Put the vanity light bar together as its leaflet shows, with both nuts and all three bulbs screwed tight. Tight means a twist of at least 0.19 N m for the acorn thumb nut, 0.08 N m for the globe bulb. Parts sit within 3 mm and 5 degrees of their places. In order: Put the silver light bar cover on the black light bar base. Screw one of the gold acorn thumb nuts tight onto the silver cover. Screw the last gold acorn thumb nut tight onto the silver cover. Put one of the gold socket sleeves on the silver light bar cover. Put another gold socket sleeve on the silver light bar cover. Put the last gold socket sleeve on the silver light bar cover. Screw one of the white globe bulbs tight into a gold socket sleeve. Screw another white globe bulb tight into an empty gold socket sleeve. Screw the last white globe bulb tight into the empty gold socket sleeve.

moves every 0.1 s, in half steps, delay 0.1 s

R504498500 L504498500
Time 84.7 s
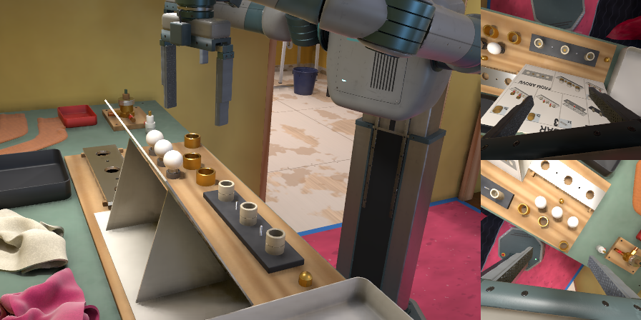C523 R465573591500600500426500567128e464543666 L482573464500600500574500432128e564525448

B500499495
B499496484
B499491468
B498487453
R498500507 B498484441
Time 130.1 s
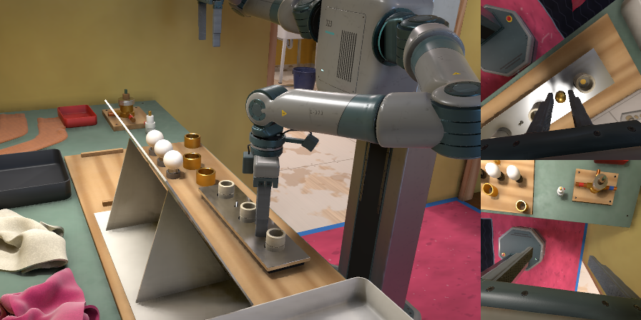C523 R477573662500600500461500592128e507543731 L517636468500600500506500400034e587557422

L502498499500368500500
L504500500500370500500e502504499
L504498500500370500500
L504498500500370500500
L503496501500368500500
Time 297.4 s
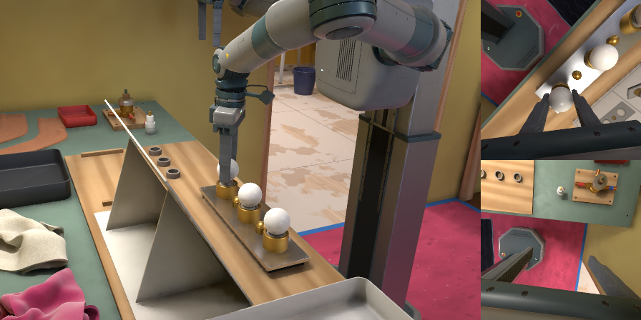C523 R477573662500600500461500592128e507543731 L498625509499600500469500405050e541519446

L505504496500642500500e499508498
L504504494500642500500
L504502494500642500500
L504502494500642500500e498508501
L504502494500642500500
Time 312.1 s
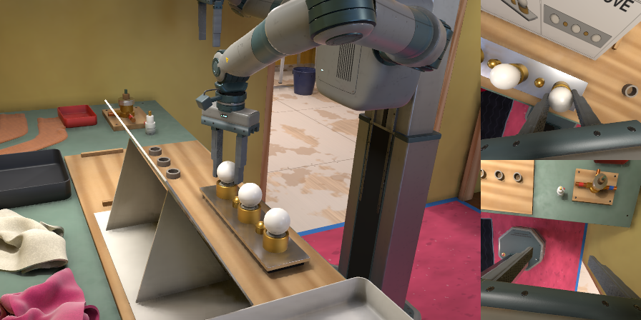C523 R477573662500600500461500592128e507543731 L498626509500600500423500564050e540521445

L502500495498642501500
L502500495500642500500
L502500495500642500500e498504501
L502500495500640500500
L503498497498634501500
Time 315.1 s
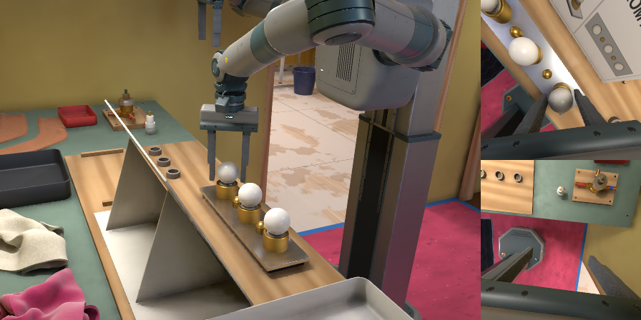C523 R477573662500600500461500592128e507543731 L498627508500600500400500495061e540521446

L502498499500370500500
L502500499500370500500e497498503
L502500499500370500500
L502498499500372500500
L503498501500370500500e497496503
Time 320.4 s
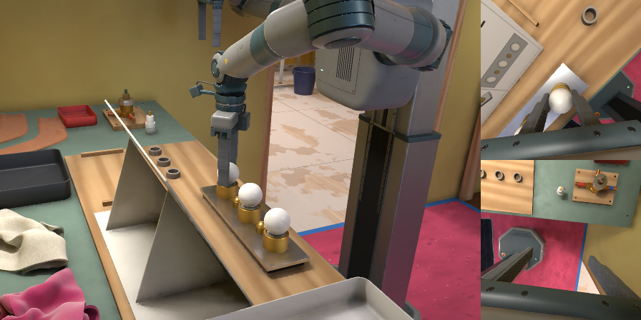C523 R477573662500600500461500592128e507543731 L498627509500600500526500597059e540522445

hold
L502492499
L502484499
L501464497e506474504
L501440497
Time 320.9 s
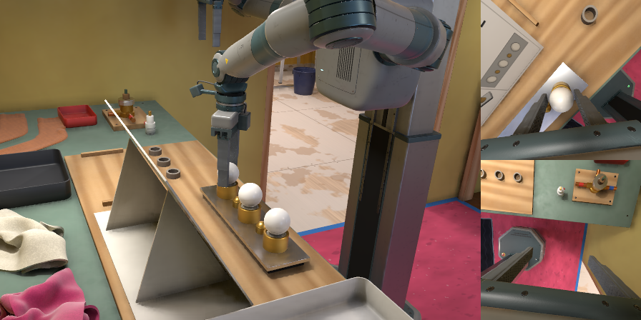C523 R477573662500600500461500592128e507543731 L498626509500600500527500596061e541522445

L500414500
L499392503
L498382511e521432511
L498380524e513428523
L497394548
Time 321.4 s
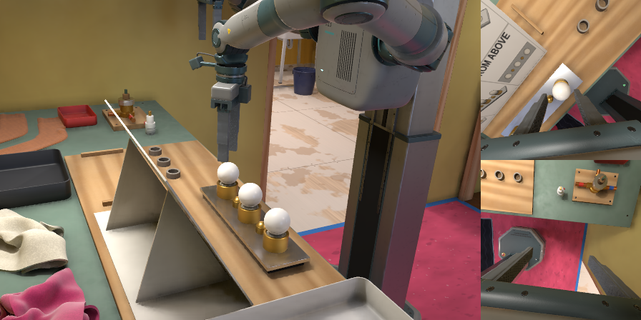C523 R477573662500600500461500592128e507543731 L497608509500600500527500596061e545511445

L496416576
L496442593
L495464596e445466571
L494478581
L496486557
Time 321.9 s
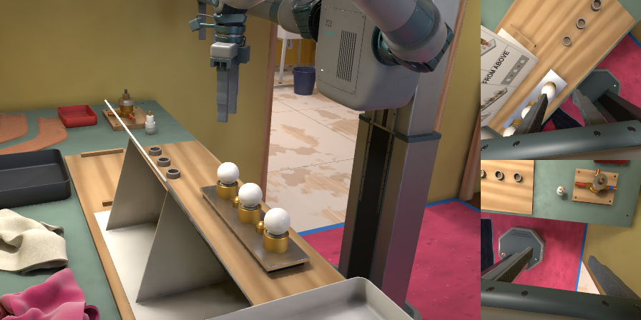C523 R477573662500600500461500592128e507543731 L496592524500600500527500596061e540499456

L500490534
hold
hold
L503500501500500500500
hold
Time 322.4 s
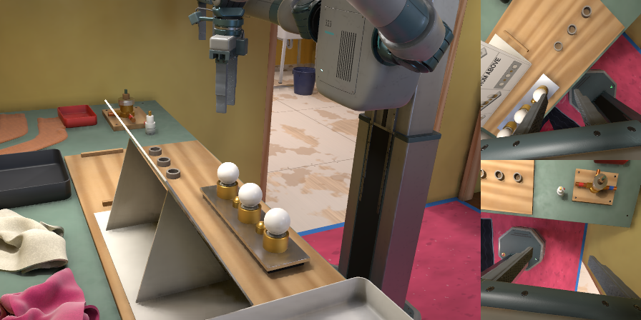C523 R477573662500600500461500592128e507543731 L495590532500600500526500596061e536497462

hold
hold
hold
hold
hold
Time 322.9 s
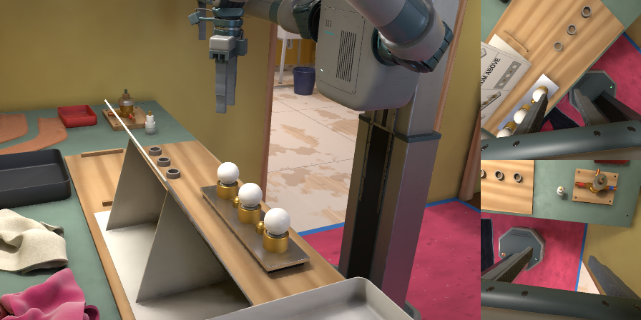C523 R477573662500600500461500592128e507543731 L495590533500600500526500596061e535497462

hold
hold
hold
hold
hold
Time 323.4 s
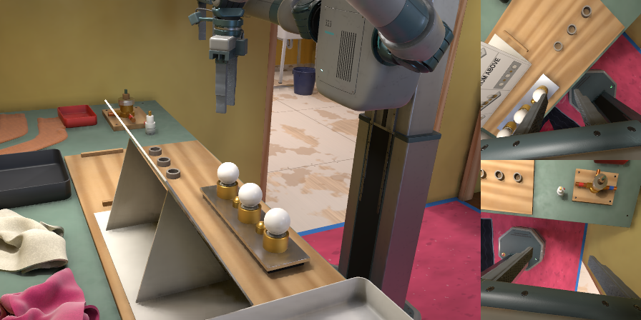C523 R477573662500600500461500592128e507543731 L495590533500600500526500596061e535497462

done
